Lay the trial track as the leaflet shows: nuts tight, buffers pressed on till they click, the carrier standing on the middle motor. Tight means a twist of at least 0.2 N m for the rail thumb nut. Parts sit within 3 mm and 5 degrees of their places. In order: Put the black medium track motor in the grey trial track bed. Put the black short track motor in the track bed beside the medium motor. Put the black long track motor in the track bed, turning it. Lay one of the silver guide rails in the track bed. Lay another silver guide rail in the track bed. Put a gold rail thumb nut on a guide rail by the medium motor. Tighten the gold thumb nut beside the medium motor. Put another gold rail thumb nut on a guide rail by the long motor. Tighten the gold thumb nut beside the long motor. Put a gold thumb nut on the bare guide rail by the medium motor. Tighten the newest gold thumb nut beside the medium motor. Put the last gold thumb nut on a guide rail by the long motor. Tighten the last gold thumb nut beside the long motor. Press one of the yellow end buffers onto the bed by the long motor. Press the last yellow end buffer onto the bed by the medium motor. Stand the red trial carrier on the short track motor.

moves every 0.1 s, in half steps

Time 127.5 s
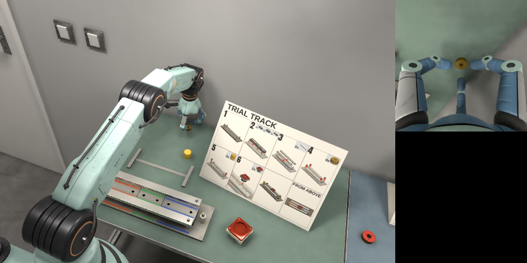C546 R502748499500600500534500594040t500472633i524514632m476514632e469655425

R501510502
R500510500
R500512500
R500510500
R500510500
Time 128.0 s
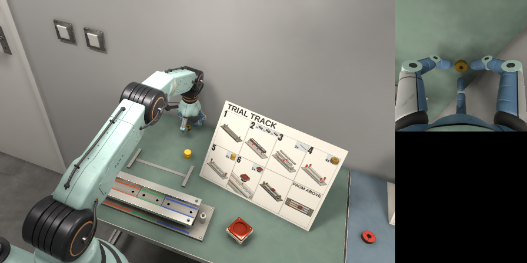C546 R503751500500600500534500594040t500472633i524514632m476514632e470657426

R500508500
R500508500
R500506500
R499506498
R499506498
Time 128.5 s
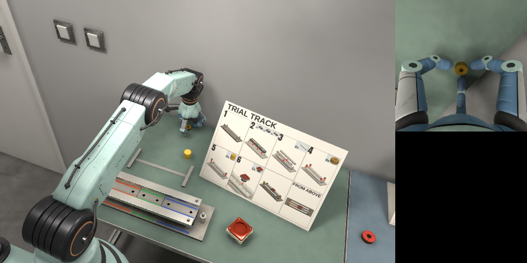C546 R503753499500600500534500594040t500472633i524514632m476514632e470658426

R500506500
hold
R500504500
R500504500
R500506500
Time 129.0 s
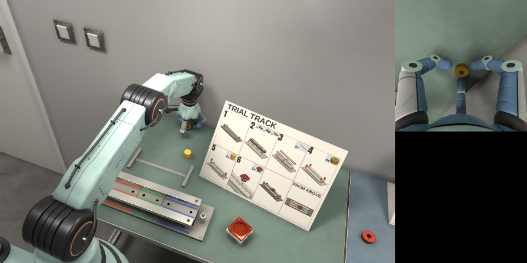C546 R503755499500600500534500594040t500472633i524514632m476514632e470659426

R500504500
R500506500
R500508500
R500500500m499500501
Ri501500501
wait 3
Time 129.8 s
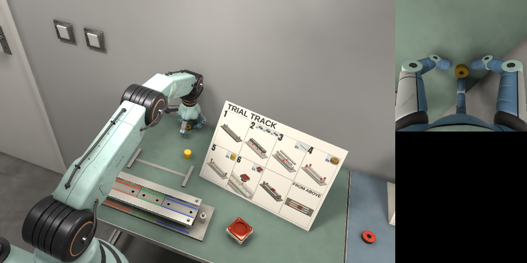C546 R503755499500600500534500594040t500472633i524514632m476514632e470659426

hold
Rt500505500i496498500m504498500
hold
Rt500505500i496498500m504498500
Rt500503500i496497500m504498500
Rt500503500i496497500m504498500
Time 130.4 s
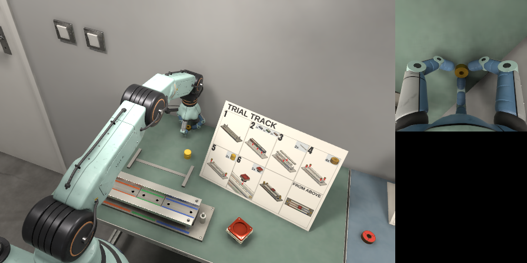C546 R503755499500600500534500594028t500478633i519511632m481511632e470659426

Ri496498500m504497500
Rt500503500i496498500m504497500
Rt500503500i496498500m504497500
Rt500504500i498499500m501500500
Rt500499500i499500500m501500500
Rt500501499i497498498m504498498
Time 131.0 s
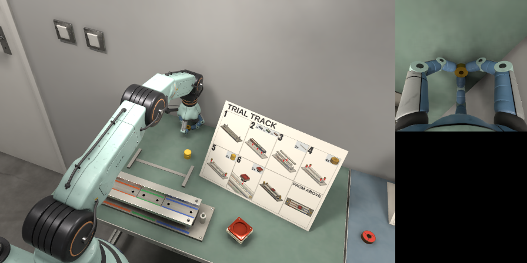C546 R503755499500600500534500594021t500482633i516509633m484509633e470659426

Rt500503497i494496496m507496496
Rt500504497i493496495
Ri493497496
hold
hold
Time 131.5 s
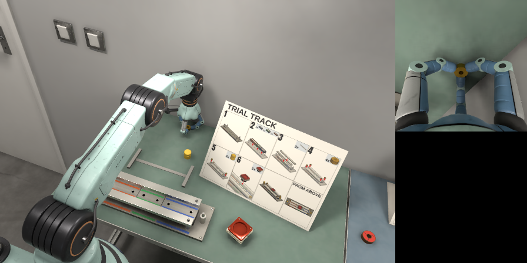C546 R503755499500600500534500594019t500482632i515508632m485508632e470659426

R500494500
R499486498
R499476498
R499468496
R496462489
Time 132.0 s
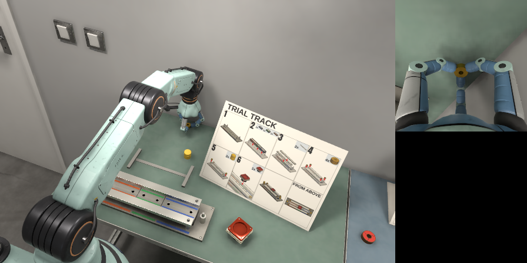C546 R502750499500600500534500594019t500482632i515508632m485508632e469655425

R492454479
R490450474
R490448469
R489450466
R488454459
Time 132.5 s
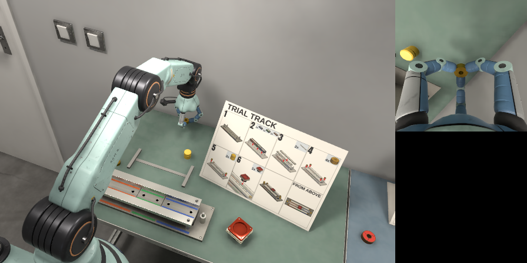C546 R500737492500600500534500594019t500482632i515508632m485508632e467638419

R488462453
R489470449
R491478443
R491486439
R491492437
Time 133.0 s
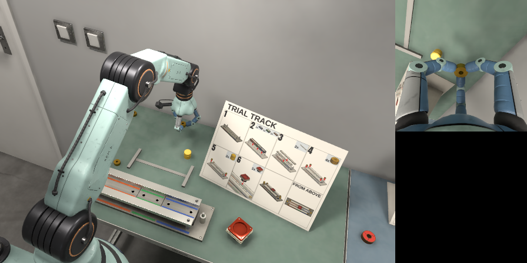C546 R497730477500600500534500594019t500482632i515508632m485508632e465623410

R491494437
R491496439
R489496440
R489496438
R489496438
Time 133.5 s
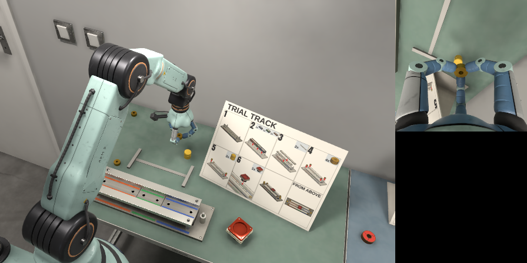C546 R494729460500600500534500594019t500482632i515508632m485508632e462612400

R491498437
R492498436
R494498436t500503499m507498496
R497500437
R503502437
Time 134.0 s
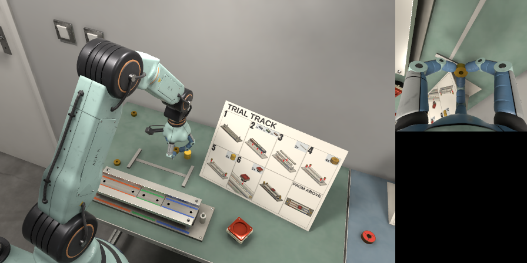C546 R493729443500600500534500594019t500482632i515508632m485508632e460604391

R508502437
R515502438
R521504443
R526504445499500498500
R529504448
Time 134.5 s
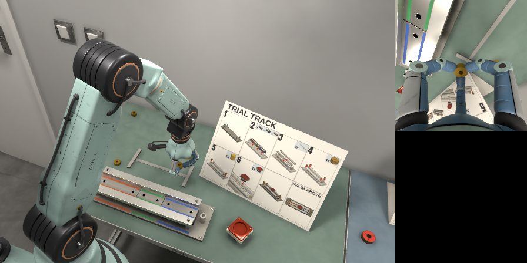C546 R497730427500600500534500594019t500482632i515508632m486508632e462600383

R531504447
R531504447
R531504447
R531504447
R530504450
